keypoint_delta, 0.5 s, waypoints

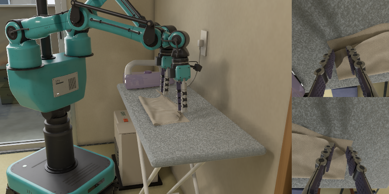R 142 404 1076, 7 99 -14, 22 -15 -96, 30. L 85 405 1298, -4 100 -1, 23 0 -97, 30. Camera 1213, 0 32 95, 100 0 0

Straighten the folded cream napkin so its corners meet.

R501498499500500500500500500 L500499500500500501500500501
